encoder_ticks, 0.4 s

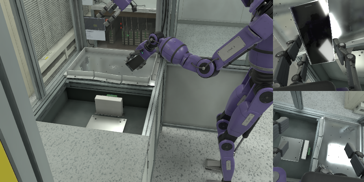R joints 108 27 -89 57 -112 59 -117, 804 50 1227, 71 0 -71, 0 -100 0, 128. L joints 44 7 -23 77 14 -69 -78, 666 -47 911, 55 -24 -80, -74 31 -60, 67. Torso joints 547. Camera 387 1345 1693, 16 -80 -57, -98 -19 0
3274,2355,1034,2694,776,2719,722,128,2544,2123,1785,2923,2210,1268,1159,67,547

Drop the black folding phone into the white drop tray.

3272,2353,1034,2692,777,2718,722,128,2576,2008,1820,2749,2117,1378,1132,51,548
